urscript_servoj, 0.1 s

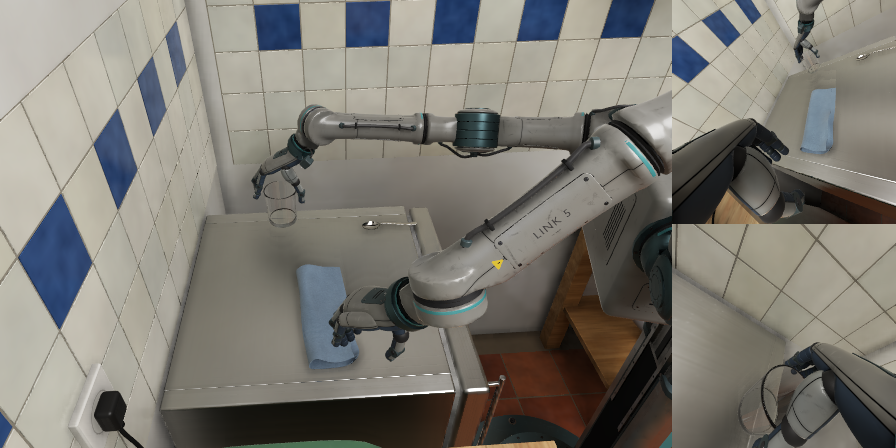R joints 81 10 119 26 -107 -67 30, 795 -162 924, 0 0 -100, 100 5 0, 93, tips 15 -10 122, 21 103 119, 4 105 123, -13 105 119, -28 102 98. L joints 169 4 -24 121 66 -40 -83, 483 293 1025, 0 1 -100, -90 44 0, 50, tips 15 -15 122, 21 -80 123, 4 -80 123, -12 -80 119, -28 -82 106. Torso joints 792. Camera 420 744 1609, 19 -76 -62, -97 -23 -2
servoj([1.4089, 0.1705, 2.0705, 0.4490, -1.8684, -1.1639, 0.5229]) # right
rq_move(0) # right
set_thumb([0.015, -0.010, 0.122]) # right
set_index([0.021, 0.103, 0.119]) # right
set_middle([0.004, 0.105, 0.123]) # right
set_ring([-0.013, 0.105, 0.119]) # right
set_little([-0.028, 0.102, 0.098]) # right
servoj([2.9539, 0.0629, -0.4143, 2.1119, 1.1574, -0.7048, -1.4508]) # left
rq_move(117) # left
set_thumb([0.015, -0.015, 0.122]) # left
set_index([0.021, -0.080, 0.123]) # left
set_middle([0.004, -0.080, 0.123]) # left
set_ring([-0.012, -0.080, 0.119]) # left
set_little([-0.028, -0.082, 0.106]) # left
set_torso([0.792])

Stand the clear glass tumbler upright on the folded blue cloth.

servoj([1.4090, 0.1701, 2.0700, 0.4493, -1.8687, -1.1636, 0.5244]) # right
rq_move(2) # right
set_thumb([0.015, -0.004, 0.122]) # right
set_index([0.021, 0.098, 0.121]) # right
set_middle([0.004, 0.099, 0.123]) # right
set_ring([-0.013, 0.099, 0.119]) # right
set_little([-0.028, 0.098, 0.100]) # right
set_middle([0.004, -0.081, 0.123]) # left
set_ring([-0.012, -0.081, 0.119]) # left
set_little([-0.027, -0.081, 0.107]) # left
